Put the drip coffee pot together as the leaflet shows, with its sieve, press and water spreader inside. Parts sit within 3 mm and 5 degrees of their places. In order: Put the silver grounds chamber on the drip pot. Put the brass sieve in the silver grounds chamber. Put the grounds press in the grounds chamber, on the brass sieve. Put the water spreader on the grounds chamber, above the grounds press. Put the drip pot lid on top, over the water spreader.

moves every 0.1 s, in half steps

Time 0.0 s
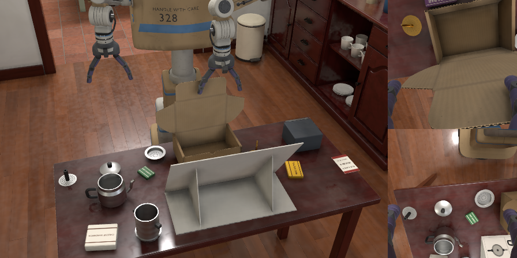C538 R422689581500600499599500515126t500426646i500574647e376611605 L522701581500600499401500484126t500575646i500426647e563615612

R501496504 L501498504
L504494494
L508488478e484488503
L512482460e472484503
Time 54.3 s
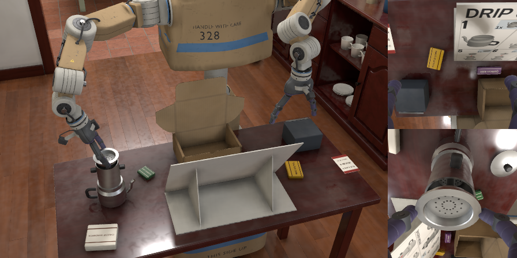C538 R426718508536592512469500595076t500448646i500541646e411633553 L579694529500600499404500471126t500575646i500426647e593614582

R502506506
R502508506
R502508506
R502508506
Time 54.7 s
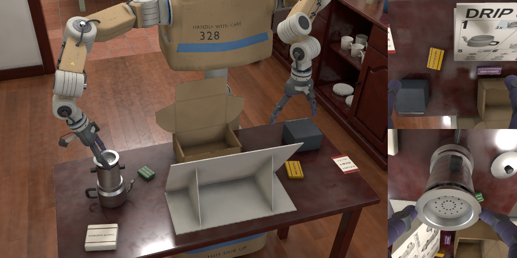C538 R426720509536592512469500595076t500448646i500541646e411635553 L579694529500600499404500471126t500575646i500426647e593614582

R500506506
R502506506
R504508505
R503508503
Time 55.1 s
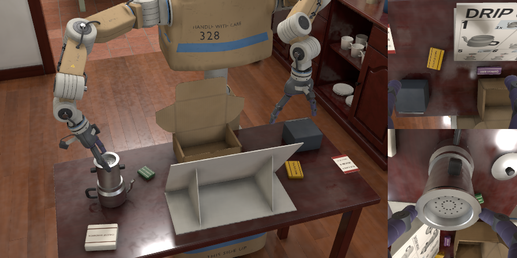C538 R426722509536592512469500595076t500448646i500541646e411636553 L579694529500600499404500471126t500575646i500426647e593614582

R501508504
R501506504
hold
hold
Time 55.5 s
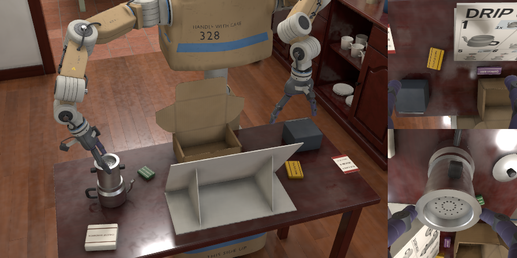C538 R426724509536592512469500595076t500448646i500541646e411637552 L579694529500600499404500471126t500575646i500426647e593614582

R501496504
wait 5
Rt500504501i500494500
Rt500501500i500499500
Rt500498500i500502500
Rt500496500i500504500
Rt500491500i500513500
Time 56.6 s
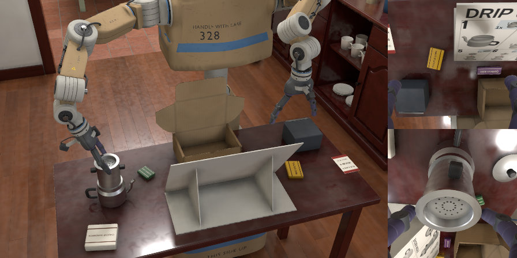C538 R426724509536592512469500595082t500445646i500544646e411637552 L579694529500600499404500471126t500575646i500426647e593614582

Ri500515500
Rt500498500i500511500
Rt500502500
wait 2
R504490505
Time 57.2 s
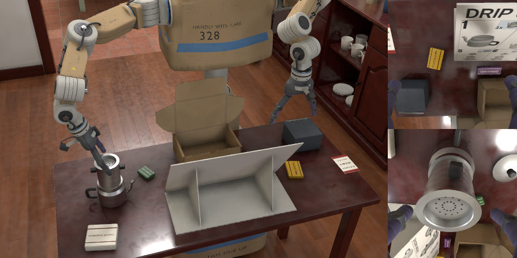C538 R426724509536592512469500595098t500442646i500556647e411637552 L579694529500600499404500471126t500575646i500426647e593614582

R504476505
R504462507500498500500
R510448511501496502500
R522450522501492502500
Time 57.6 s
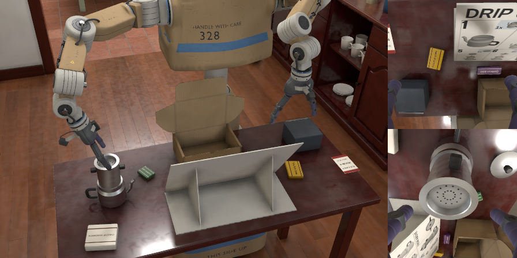C538 R427717509536593512467501595098t500442646i500557647e410633553 L579694529500600500404500471126t500575646i500426647e593614582

R540466544499484504500
R547488564499478504500
R541508573497474505500
R529526575497470505500
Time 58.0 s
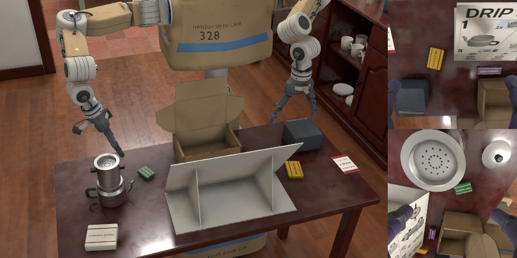C538 R435714520530594515454500589098t500442646i500557647e403631560 L579694529500600500404500471126t500575646i500426647e593614582

R512542568497470505500
R497552560497470505500
R482558553496468506500
R471562546496468506500
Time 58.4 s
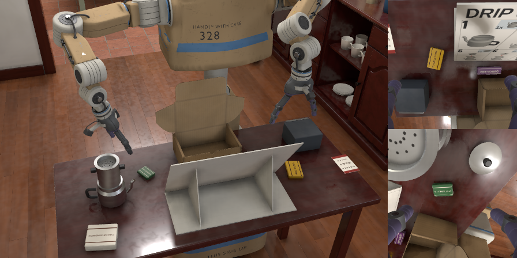C538 R434726533522596519435500576098t500442646i500557647e399635564 L579694529500600500404500471126t500575646i500426647e593614582

R463562540496470506500
R459564535493472504500
R457562529493476504500
R460558524495478504500e499526503
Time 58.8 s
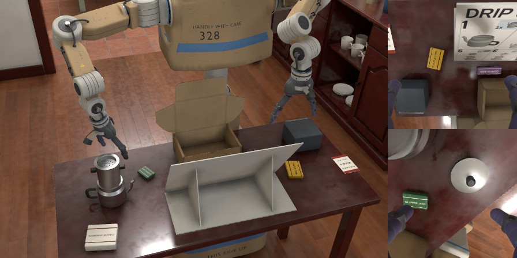C538 R426740540515597519420500561098t500442646i500557647e397640567 L579694529500600499404500471126t500575646i500426647e593614582

R465552520495482504500e499528503
R472546516496488501500
R482536510496494501500
R492524507
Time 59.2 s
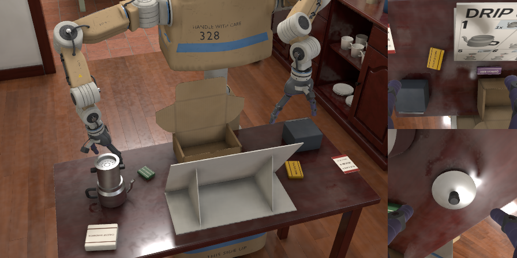C538 R419751543512598519415500552098t500442646i500557647e397645567 L579694529500600499404500471126t500575646i500426647e593614582

hold
hold
hold
R501496502500500500500
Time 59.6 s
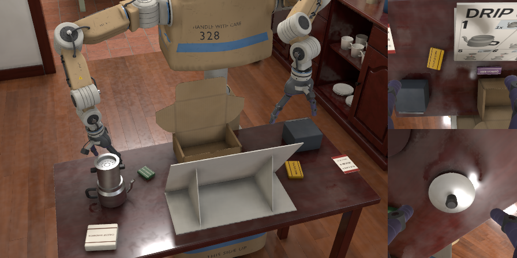C538 R419752543511598518415500552098t500442646i500557647e397645567 L579694529500600499404500471126t500575646i500426647e593614582

Rt500506500i500495500
R503500503t500514500i500488500
R505504503i500488500
R505506503t500508500i500488500
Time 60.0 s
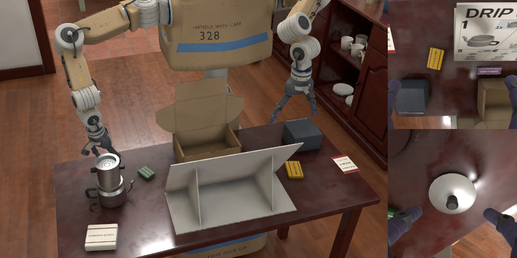C538 R419753543511598518415500552075t500455646i500546647e397645567 L579694529500600499404500471126t500575646i500426647e593614582

R503506503t500503500i500488500
R501506504t500502500i500488500
R502506506t500505500i500488500
R504506505t500508500i500488500
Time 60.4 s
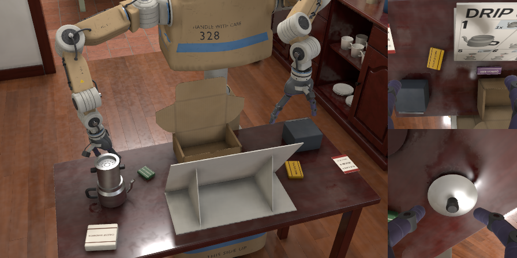C538 R419755543511598518415500552058t500459646i500533647e398646566 L579694529500600499404500471126t500575646i500426647e593614582

R504506505t500512500i500495500
R503508503t500512500i500495500
R503508503t500501500
R503506503t500502499i500490498
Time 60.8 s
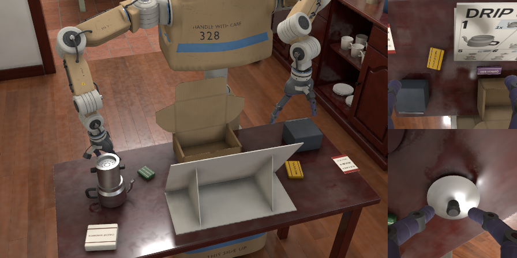C538 R420758543511598518415500552043t500468646i500527647e399647565 L579694529500600499404500471126t500575646i500426647e593614582

R501504504t500501500i500498500
R501502504t500507499i500495498
Rt500504501i500503501
Rt500500501i500501500
Rt500501501i500503501
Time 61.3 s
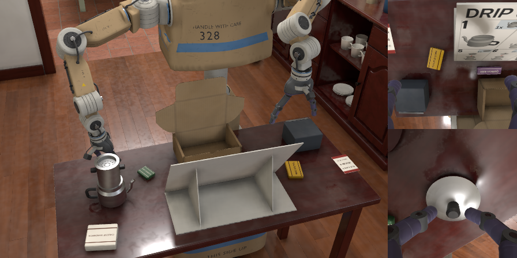C538 R420759544511598518415500552034t500473646i500523646e399648565 L579694529500600499404500471126t500575646i500426647e593614582

Rt500501500
hold
R501496502
R498496501
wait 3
R501498504t500505500i500495500
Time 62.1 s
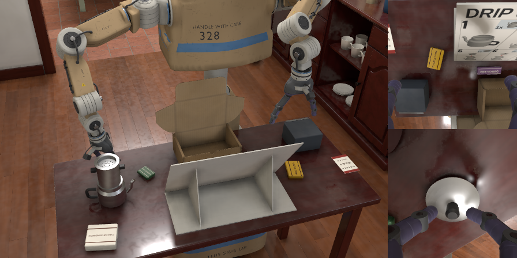C538 R419759543511598518415500552036t500473646i500525646e399648565 L579694529500600499404500471126t500575646i500426647e593614582

R501500502
Rt500505500
Rt500505500i500495500
Rt500505500i500495500
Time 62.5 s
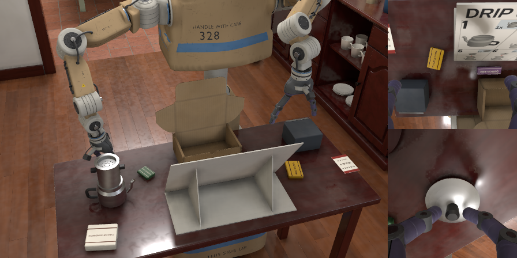C538 R419759543511598518415500552025t500479646i500520646e399648565 L579694529500600499404500471126t500575646i500426647e593614582

Rt500505500
Rt500505500i500495500
Rt500505500i500495500
Rt500501500i500495500
Rt500503499i500496499
R501494504t500506497i500492496
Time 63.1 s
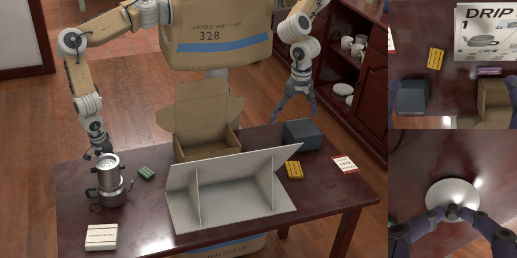C538 R419759543511598518415500552015t500484647i500515647e399648565 L579694529500600499404500471126t500575646i500426647e593614582

R501480504t500510496i500487494
R503462501
R511446501t500510496
R518434498
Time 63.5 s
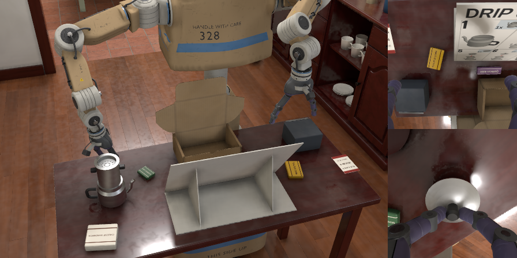C538 R420752543511598518415500552013t500485646i500514646e397645567 L579694529500600500404500471126t500575646i500426647e593614582

R539426491
R559422487
R568420482
R568416477
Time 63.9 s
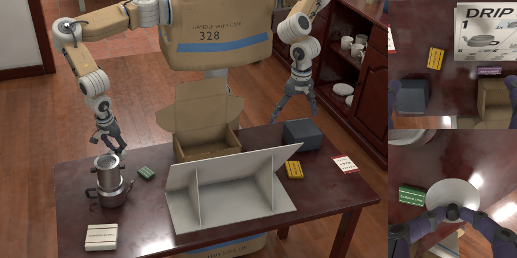C538 R430737540511598517415500552012t500486646i500514646e397641566 L579694529500600500404500471126t500575646i500426647e593614582

R564412472e530466463
R557412468e537456460
R546414455e543442458
R535414440502504499500e551438458
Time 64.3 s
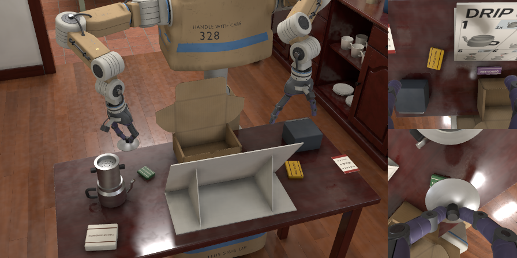C538 R442719532511598518415500552012t500486646i500514646e404631559 L579694529500600500404500471126t500575646i500426647e593614582

R507426432502514499500e546444468
R481444430500524500500
R460470437498530501500
R448488446498530501500
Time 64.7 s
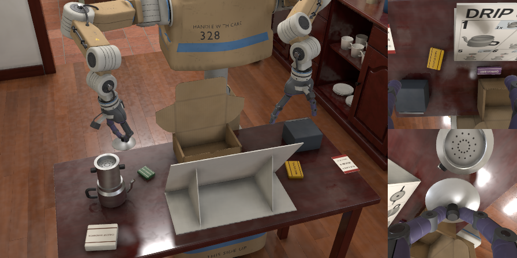C538 R440707517515598516424501565012t500486646i500514646e411623555 L579694529500600499404500471126t500575646i500426647e593614582

R446506459501526502500
R453516472501522502500
R465520482499516503500
R476520491498512501500
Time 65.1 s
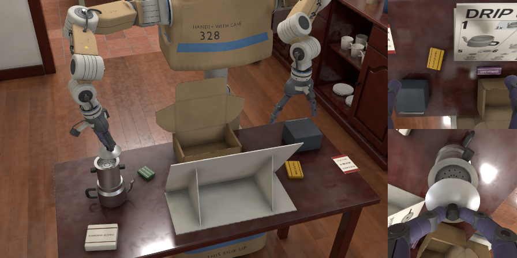C538 R429710510517598514436500577012t500486646i500514646e413626552 L579694528500600499404500471126t500575646i500426647e593614582

R489512497498506501500
hold
hold
hold
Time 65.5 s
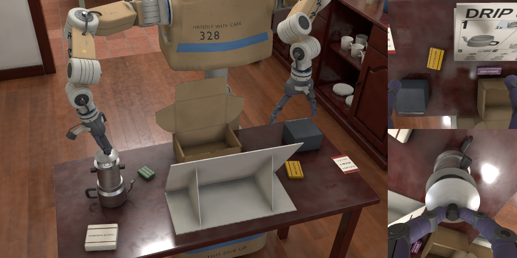C538 R428712509517598513438500578012t500486646i500514646e413627552 L579694529500600499404500471126t500575646i500426647e593614582

hold
R502496506
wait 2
R502496506
hold
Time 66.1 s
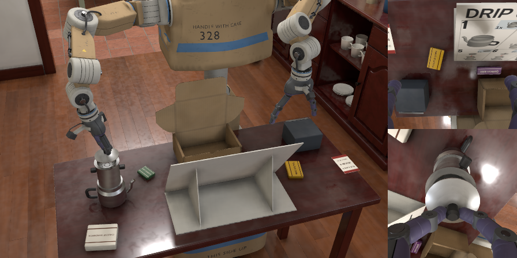C538 R428712509517598513438500578012t500486646i500514646e413627552 L579694529500600499404500471126t500575646i500426647e593614582

hold
hold
R503498501
R499500498
R499502498
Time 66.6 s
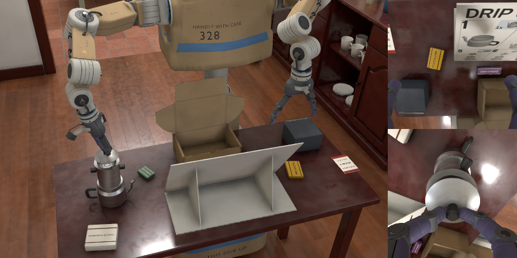C538 R428713508517598513438500578012t500486646i500514646e414627552 L579694529500600499404500471126t500575646i500426647e593614582

R500506500
R501508502
R501506502
R501506504
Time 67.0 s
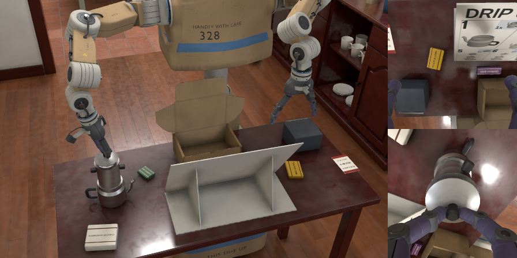C538 R427715508517598513438500578012t500486646i500514646e415628551 L579694529500600499404500471126t500575646i500426647e593614582

R502506506
R502506506
R501506504
R501506504
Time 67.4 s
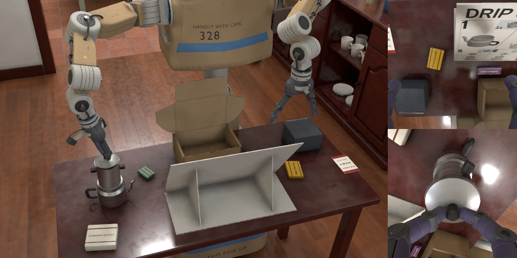C538 R427717508517598513438500578012t500486646i500514646e414629551 L579694529500600499404500471126t500575646i500426647e593614582

R504506505
hold
R501496504
hold
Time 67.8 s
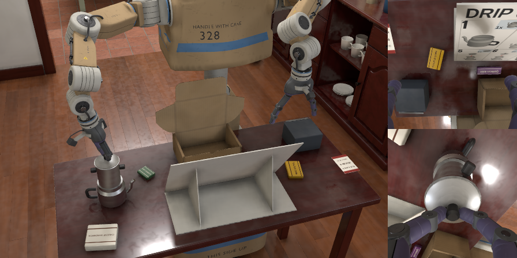C538 R427718508517598513438500578012t500486646i500515646e414630551 L579694529500600499404500471126t500575646i500426647e593614582

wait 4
Rt500508498i500488496
Rt500503499i500495498
Rt500499500i500501500
Rt500497500i500503500
Rt500496500i500504500
Rt500491500i500508500
Rt500493500
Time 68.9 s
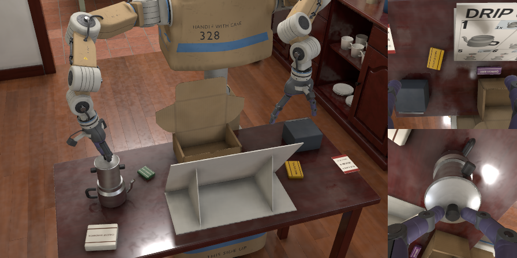C538 R427718508517598513438500578022t500481646i500519646e414630550 L579694529500600499404500471126t500575646i500426647e593614582

Ri500505500
hold
R502486506
R502472506
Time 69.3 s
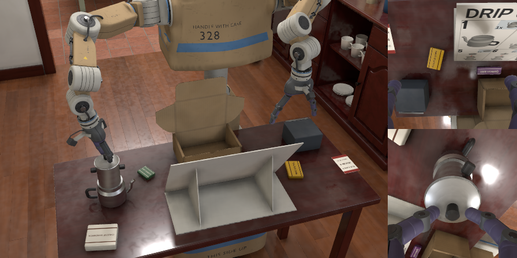C538 R427717508517598513438500578031t500476646i500524646e414629551 L579694529500600500404500471126t500575646i500426647e593614582

R507456508
R513446513499500503500
R529452530496500506500
R551462550493500511500e470478529
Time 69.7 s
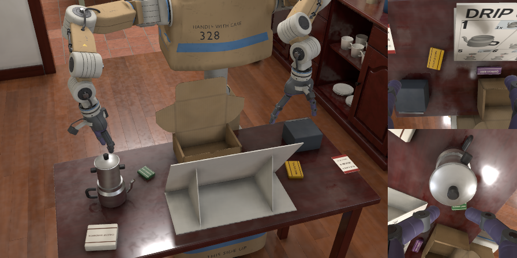C538 R430708510515598511438500578032t500476646i500524646e411625554 L579694528500600500404500471126t500575646i500426647e593614582

R563472563492500513500e475478527
R567480566490500514500
R563488561491500511500
R555492551492500509500
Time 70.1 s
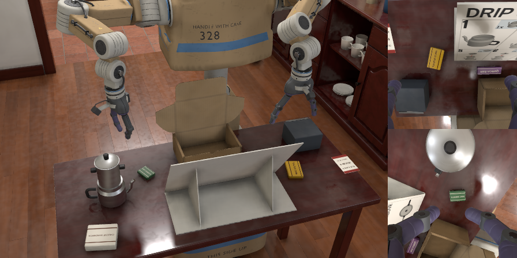C538 R443704523505600503438501578032t500476646i500524646e406622559 L579694529500600500404500471126t500575646i500426647e593614582

R544494538494500508500e518478490
R534492531497500505500e520474491
R522490520499500503500
hold
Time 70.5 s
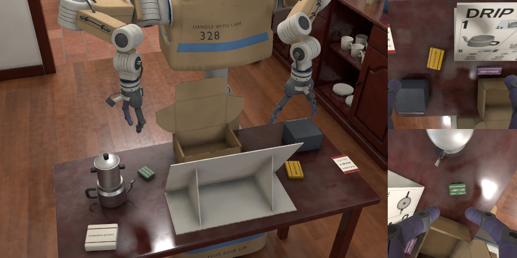C538 R450703529500600500438500578032t500476646i500524646e409618558 L579694529500600500404500471126t500575646i500426647e592614582

hold
hold
hold
hold
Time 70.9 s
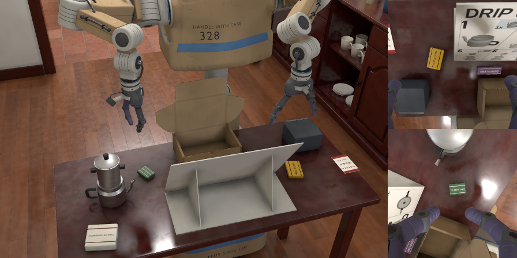C538 R450703529501600500438500578032t500476646i500524646e409618558 L579694529500600500404500471126t500575646i500426647e592614582

hold
hold
hold
hold
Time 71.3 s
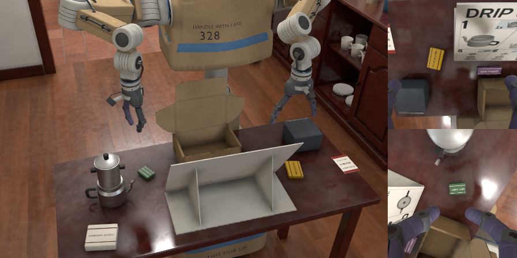C538 R450703529501600500438500578032t500476646i500524646e409618558 L579694529500600499404500471126t500575646i500426647e593614582

hold
hold
hold
hold
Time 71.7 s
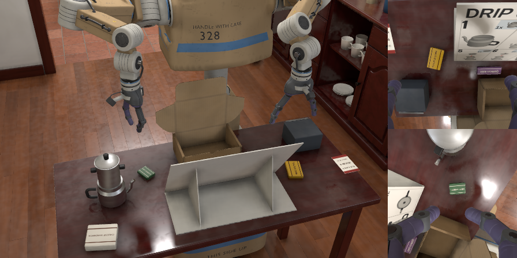C538 R450703529501600500438500578032t500476646i500524646e409618558 L579694529500600499404500471126t500575646i500426647e593614582

done
